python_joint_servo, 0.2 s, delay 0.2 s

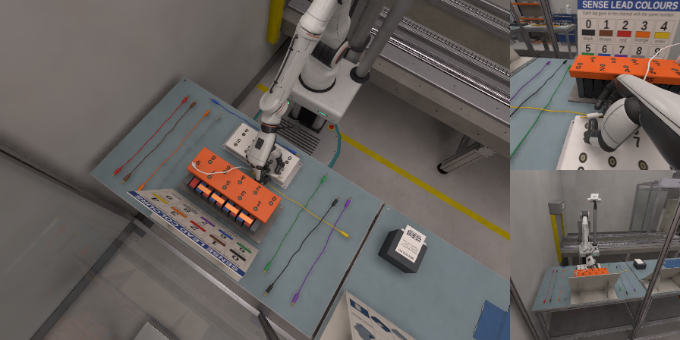R joints 8 13 140 -48 -32 86, 560 77 43, 11 53 -84, 98 -22 -1, 12, tips 25 43 154, 25 91 157, 9 62 105, -14 57 94, -30 55 84. Torso joints 525. Base. Camera 942 165 1113, -32 -14 -94, -54 84 5
arm.servo_j([0.140, 0.229, 2.440, -0.846, -0.555, 1.508])
arm.gripper.move(0.012)
arm.move_thumb(0.025, 0.043, 0.154)
arm.move_index(0.025, 0.091, 0.157)
arm.move_middle(0.009, 0.062, 0.105)
arm.move_ring(-0.014, 0.057, 0.094)
arm.move_little(-0.030, 0.055, 0.084)
torso.move(0.525)
base.move(0.000, 0.000, 0.000)

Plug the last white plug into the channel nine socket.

arm.servo_j([0.141, 0.228, 2.440, -0.848, -0.555, 1.511])
arm.gripper.move(0.009)
arm.move_thumb(0.024, 0.046, 0.155)
arm.move_index(0.025, 0.087, 0.157)
arm.move_middle(0.009, 0.062, 0.106)
arm.move_ring(-0.014, 0.058, 0.093)
arm.move_little(-0.031, 0.055, 0.084)
